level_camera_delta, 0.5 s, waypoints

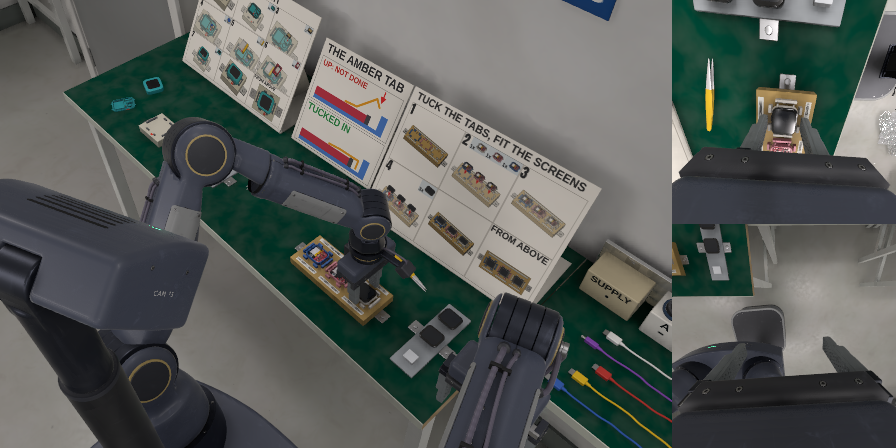R 193 801 341, 0 100 0, 75 0 -66, 110. L 59 1043 714, -1 100 0, -72 0 -69, 46. Camera 1085, 0 76 65, 100 0 0

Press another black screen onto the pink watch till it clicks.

R500500500500500500500 L525485483
